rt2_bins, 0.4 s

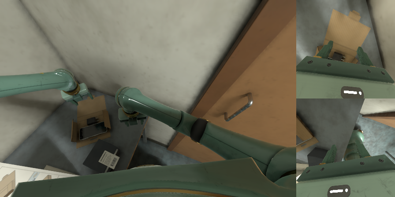R 342 40 924, 0 0 -100, 6 -100 0, 59. L 516 336 914, 18 9 -98, 42 -91 0, 76. Base. Head -5 54. Camera 118 -6 1432, 59 -5 -81, -9 -100 0

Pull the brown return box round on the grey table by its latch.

0 105 88 107 128 127 221 118 184 144 111 139 104 110 79 128 128 128 128 128
